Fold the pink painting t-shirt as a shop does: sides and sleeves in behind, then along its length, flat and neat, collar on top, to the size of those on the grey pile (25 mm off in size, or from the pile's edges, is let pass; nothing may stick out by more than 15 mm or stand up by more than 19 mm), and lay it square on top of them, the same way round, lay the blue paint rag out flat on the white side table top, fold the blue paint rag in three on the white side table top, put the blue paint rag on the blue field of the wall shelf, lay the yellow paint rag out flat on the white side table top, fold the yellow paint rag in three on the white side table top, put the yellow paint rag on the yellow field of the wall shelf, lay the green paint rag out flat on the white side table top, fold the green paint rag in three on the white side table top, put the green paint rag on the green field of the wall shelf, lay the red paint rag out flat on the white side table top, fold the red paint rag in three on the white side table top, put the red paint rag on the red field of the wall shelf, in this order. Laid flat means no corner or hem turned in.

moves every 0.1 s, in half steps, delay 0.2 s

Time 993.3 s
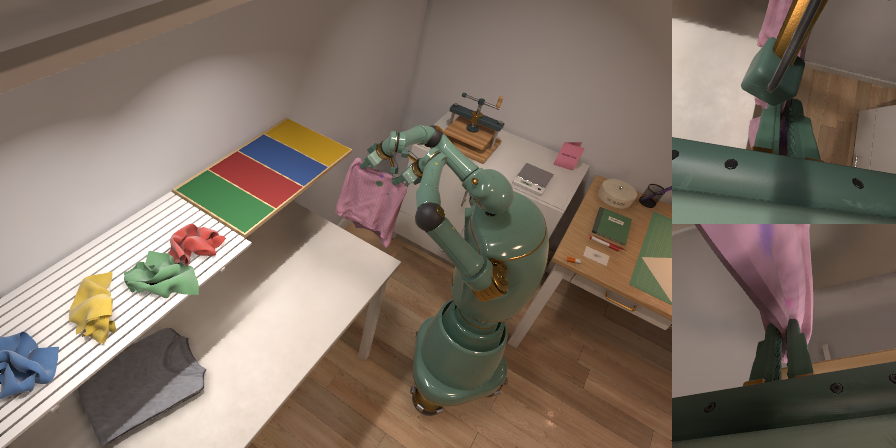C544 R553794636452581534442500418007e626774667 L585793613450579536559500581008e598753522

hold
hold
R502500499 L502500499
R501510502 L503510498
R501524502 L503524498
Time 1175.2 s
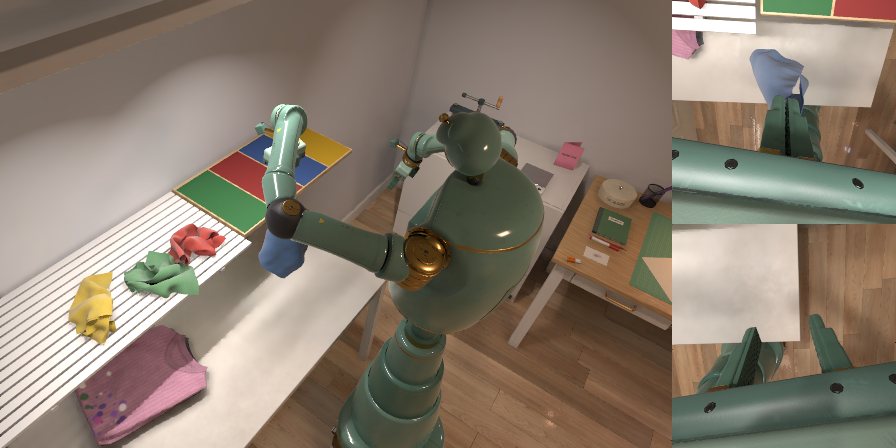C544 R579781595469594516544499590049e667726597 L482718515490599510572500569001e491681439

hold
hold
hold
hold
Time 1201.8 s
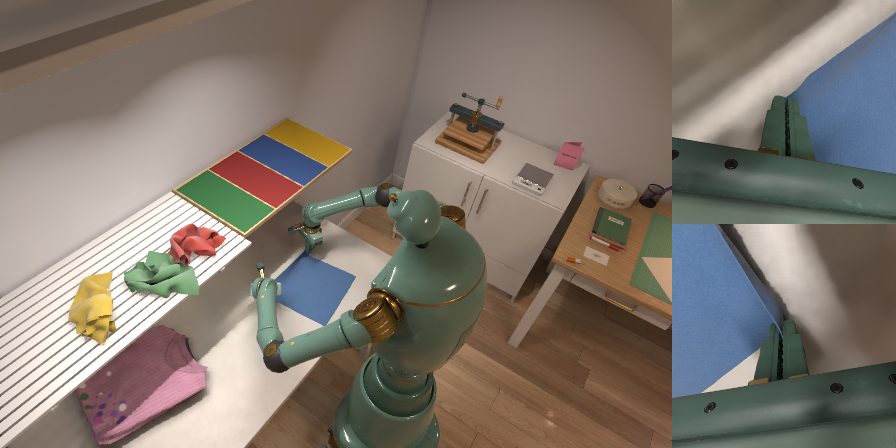C544 R503873585493600494441501581002e576798597 L466871533495580560600500508001e487815432

R486494516 L480494498
R483484518 L480484498
R487460513 L485462498
R497442507500498500507 L495444496498502501508
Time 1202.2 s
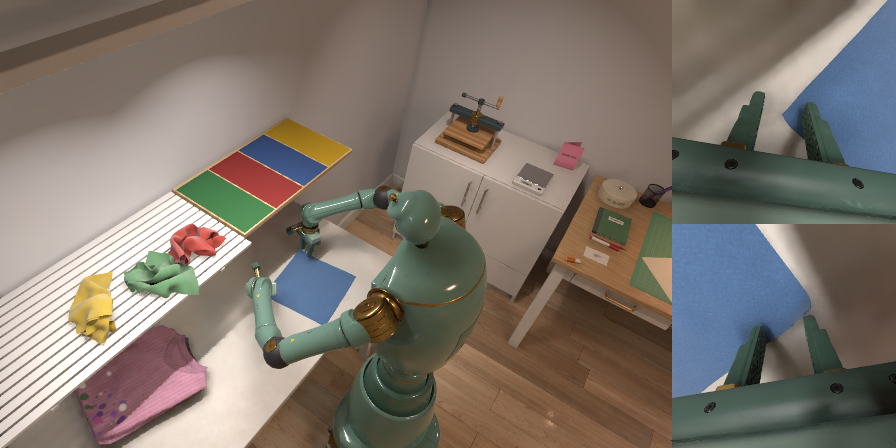C544 R501874588493600495441500580039e574799595 L461872534496581559600500507038e487815434

R526446500 L519448486489508502500
R554460492500496500500 L541462475481512500500
R567464491500496500500 L553468467477514500500
R569464490499496498500 L554468466474516500500
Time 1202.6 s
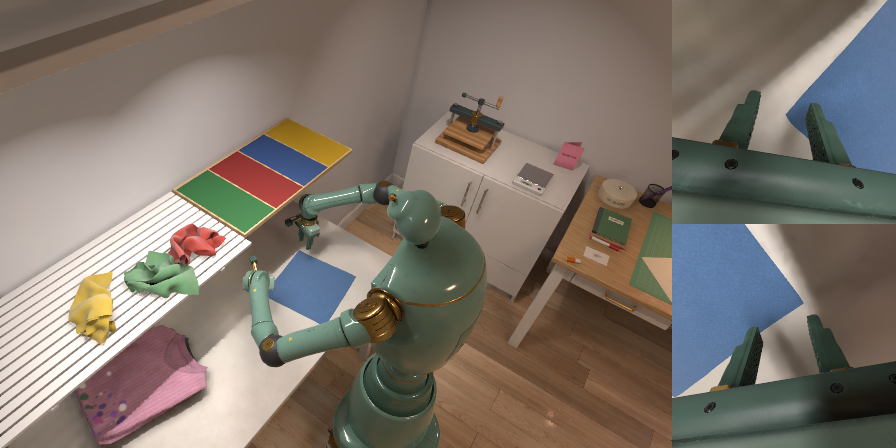C544 R503863589493600495440500580046e579792601 L462862531497584554600501503046e483809432

R569464490499494498500 L555468463474516500500
R570464487 L557468462474516500500
R569474483499496498500 L564474455477518500500
R569482478499494498500 L574480449479522501500
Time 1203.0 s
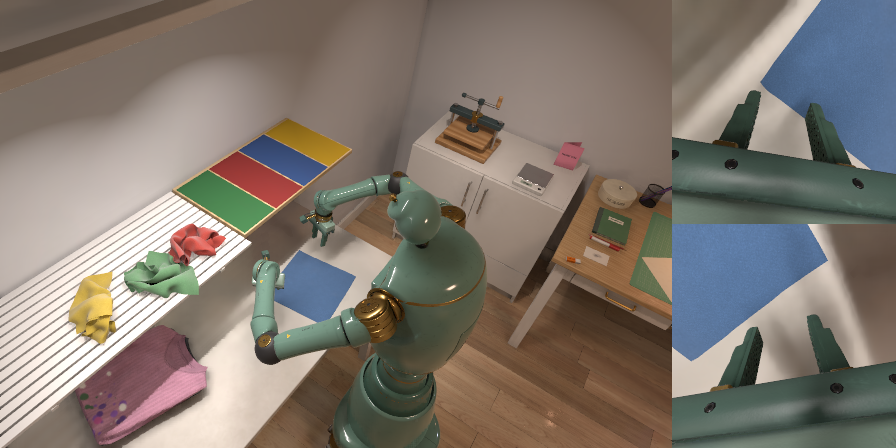C544 R518855587492600495437499577046e592788609 L474855524502592539600501492046e480802431

R567488475499494498500e547484518 L576484448480524503500
R566492473499494498500 L573484447482524504500
R567494472499494498500 L575484446480524503500
R569492474499494498500 L570486447480520503500
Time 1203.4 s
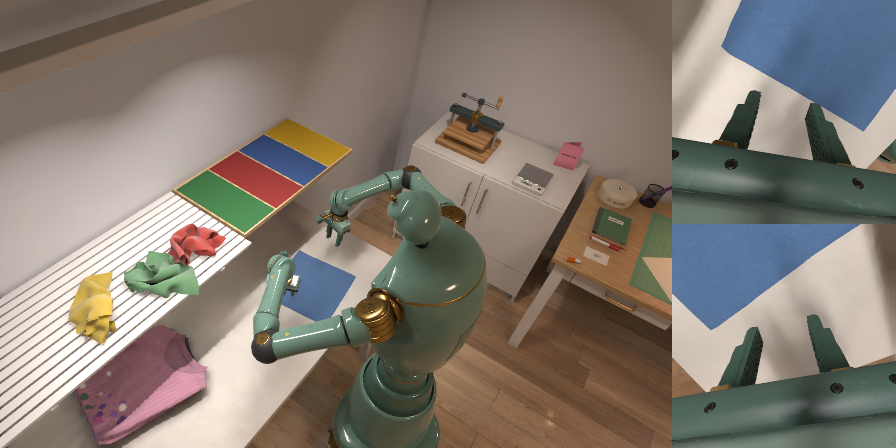C544 R530852583493600495434499575046e601785613 L487851515504597526598501478046e479798429

R569490474499494498500 L544490465487512501500
R561490474499494498500
R539492483 L503500498499502498500
hold
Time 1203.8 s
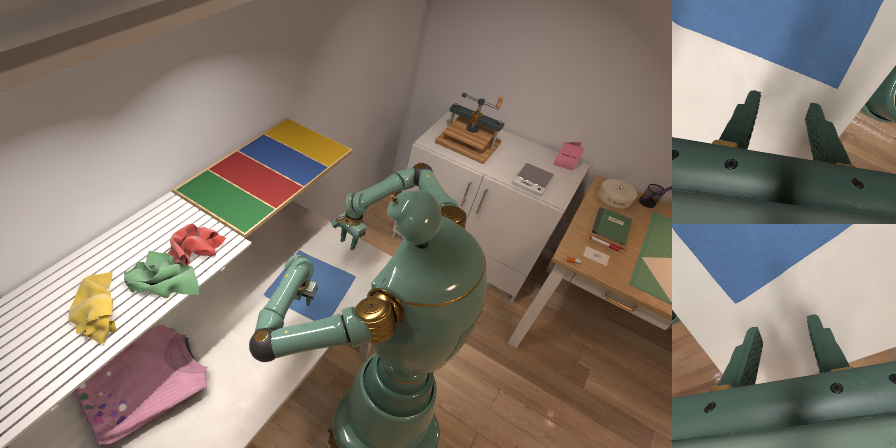C544 R547849577493600494430499572046e613783615 L500848505504599514594501465046e478794428

hold
hold
hold
hold
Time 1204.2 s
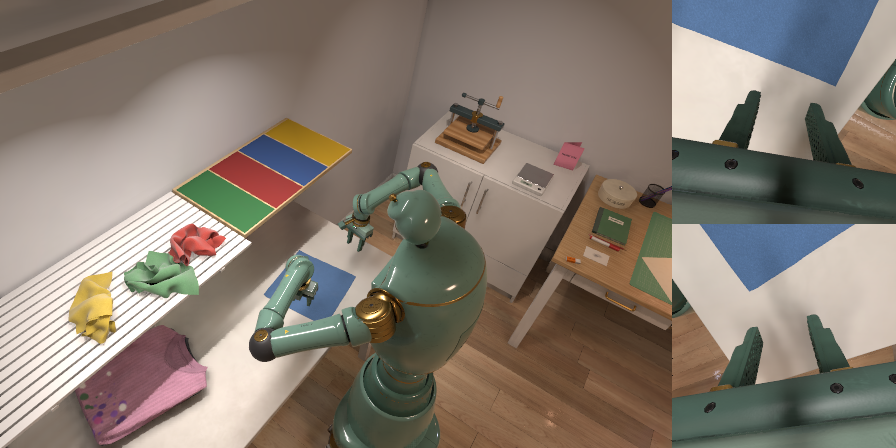C544 R550849575494600494430500571046e614783615 L500848505505599513593500464046e478794428

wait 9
R502510492501496502500 L512510500498502501500
R504522483503492501503 L523522500498504504503
R506534472503486501500 L535536499498506504500
R507544462503482501495 L546546498496508505494
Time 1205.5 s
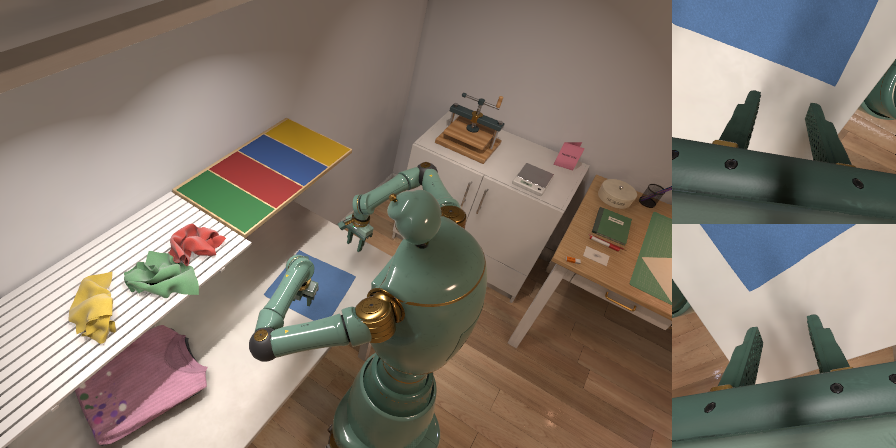C544 R550850575493600494429500570046e614783615 L501849505505599513593500464046e478795429

R507548458504482502500 L552550496496510505500
R506548461504482502500 L553550498497510507500
R507550462504480502500 L551552499497508507500
R507550465504482502500 L547550499496508505500
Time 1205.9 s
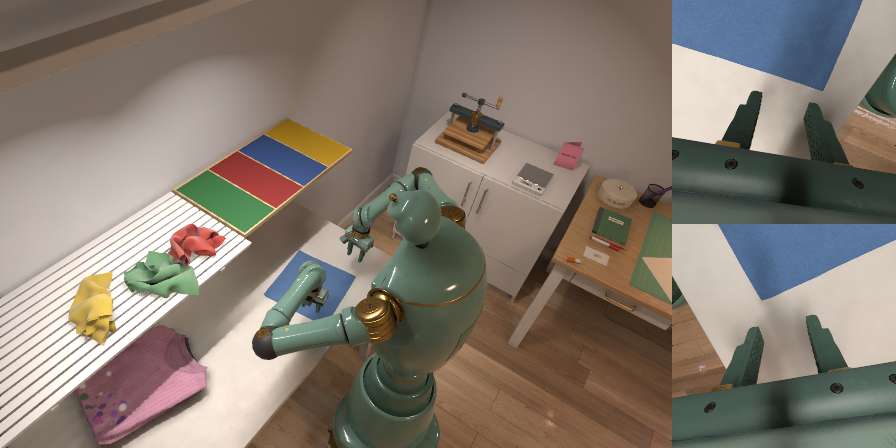C544 R551859568494600496421498561044e610789614 L510858505502599510591502458043e480801434

R507556470504486502500 L541552498498508504500
R505558474503488501503 L533554496498506504503
R505548485 L520546495
R504534495501498502495 L505534497
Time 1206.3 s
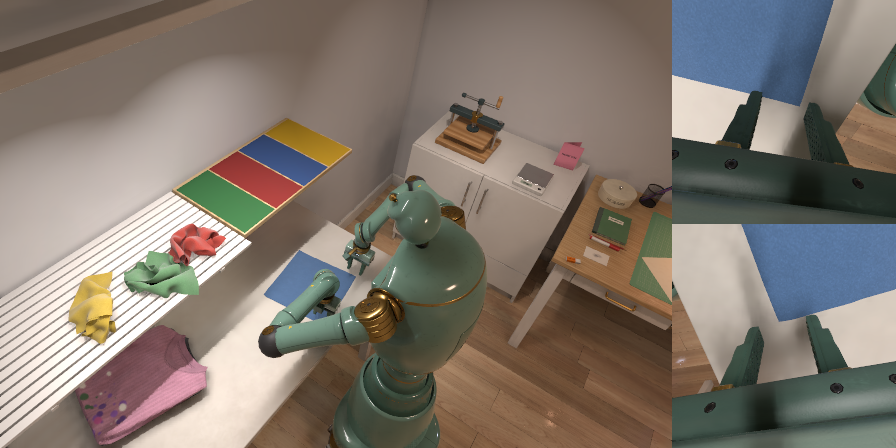C544 R552871560493600498414495550044e605798611 L521870504499600507588505452043e483810440

R502520499 L502518499
L500506500500500500503
L502502499500500500495
hold
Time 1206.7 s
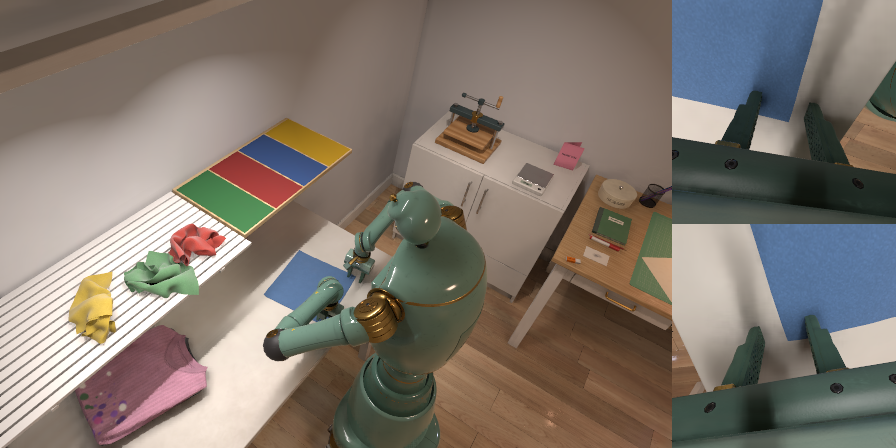C544 R553878558493600498412494547042e605803609 L523878504498600507587505451046e486814440

hold
hold
R497502502500502500493 L494500501502500499494
R493500504498502501487 L490500504503500501487
R489500505 L489500505
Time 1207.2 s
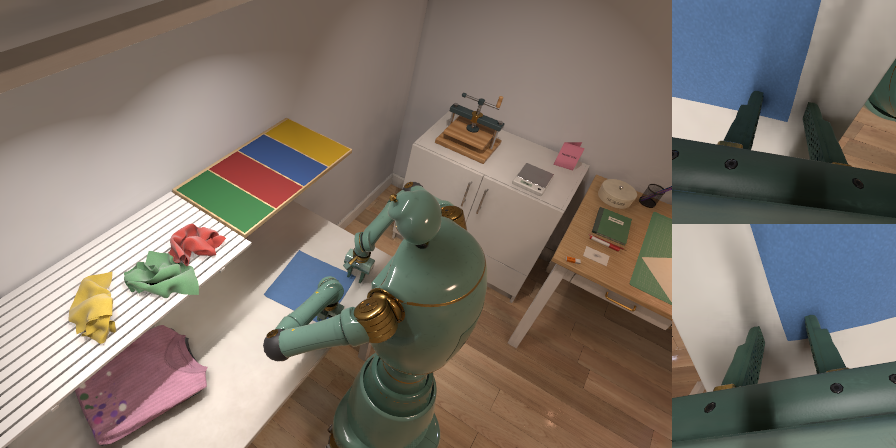C544 R553878558493600498412495547042e605803609 L523878504498600506587505451041e486814440

R489500505501500502493 L490500504501500502493
R490500504 L490502504
R492500505501500502493 L493502504500500500491
R492498505 L492502505500500500490
